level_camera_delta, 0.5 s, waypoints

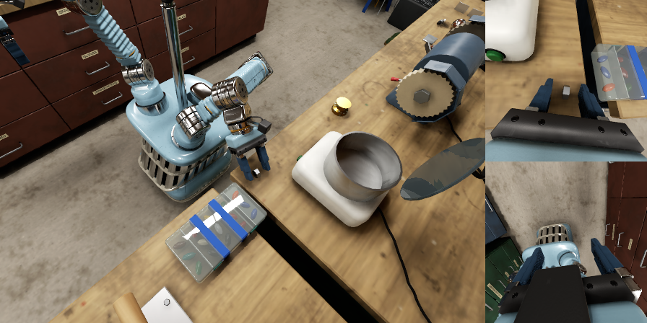R -668 572 702, 0 100 0, -71 0 70, 94. L 103 607 332, 40 71 -58, -82 -1 -57, 50. Camera 1533, 9 86 51, 99 -10 0

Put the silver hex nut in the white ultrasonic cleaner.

R500500500500500500500 L500505500500501500460
